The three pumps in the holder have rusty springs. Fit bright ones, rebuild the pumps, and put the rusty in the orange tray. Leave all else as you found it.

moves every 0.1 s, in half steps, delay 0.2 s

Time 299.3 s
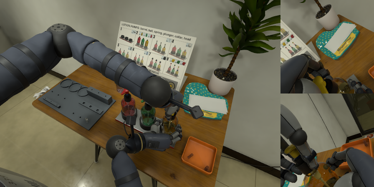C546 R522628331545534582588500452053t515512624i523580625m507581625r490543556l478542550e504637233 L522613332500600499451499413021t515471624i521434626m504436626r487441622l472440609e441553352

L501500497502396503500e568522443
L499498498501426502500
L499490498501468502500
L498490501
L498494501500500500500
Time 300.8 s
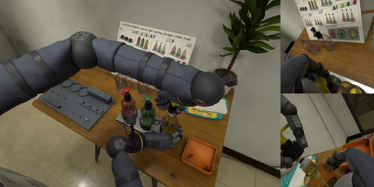C546 R522628331545534582588500452054t515512624i523581626m506581626r490543556l478542550e504636233 L522602332500600500539500408021t516471624i520434626m504437625r487441622l472440609e458550339

R496498493t500497500i500504500m501504500 L445452551e440436533
R489494483t500489499i500511500m500511500r500498504l500498504 L431466564e424424533
R483488468t500492500i500508500m499508500r500499504l500499503 L424474571e415420527
R476480458503500498500t500496500i500502500m499503500r500498507l501498506 L422476572e415424518
R478468462510498494500t500501500l501499503 L424476571e415446518
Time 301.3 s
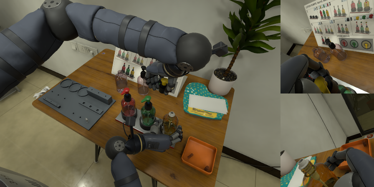C546 R521628329545534583588500452067t515506624i524588626m508588626r490542557l478541551e504637232 L512587343500600500539500408021t516471624i520434626m504437625r487441622l472440609e446532345

R485454472518498491500t500502500r500500503l500500502 L424474571t501473490i500520493e415454515
R494444483523498488500m500499499r500500502l500500502 L422476572e412466514
R497440492527496486500t500501500r500500502 L422476572e415482515
R499452498521496489500r500500502 L424476571e416496517
R500470500515498493500r500500502l500500502 L425476573e419500513
